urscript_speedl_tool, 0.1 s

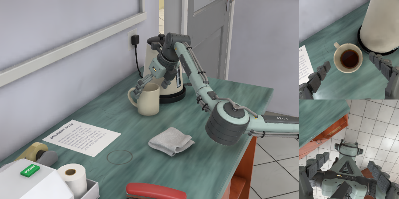R 610 355 1164, 0 100 0, 95 0 30, 116. L -4 534 1173, -35 85 40, 76 0 65, 116. Camera 614, 0 43 90, 100 1 0

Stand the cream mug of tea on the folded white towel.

speedl(in_tool([0.000, 0.000, 0.000, 0.00, 0.00, 0.00]), a=5) # right
rq_move(0) # right
speedl(in_tool([-0.005, -0.001, 0.082, 0.00, 0.00, 0.00]), a=5) # left
rq_move(1) # left
